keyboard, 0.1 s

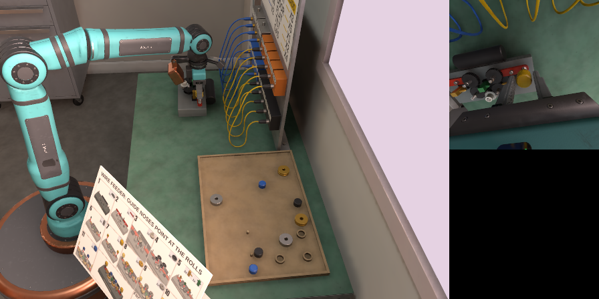R -80 914 1213, 0 100 0, 11 0 -99, 37. Base. Camera 1018, 1 71 70, 100 -2 0

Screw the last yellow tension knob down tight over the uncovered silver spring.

> x37
